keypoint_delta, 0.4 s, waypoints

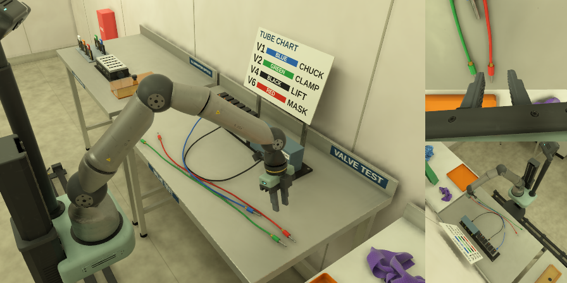R 210 814 826, 17 97 -19, 77 0 64, 32. Base. Camera 907, 0 57 82, 100 0 0

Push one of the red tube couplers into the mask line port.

R522526462493500500498501492 B500500500
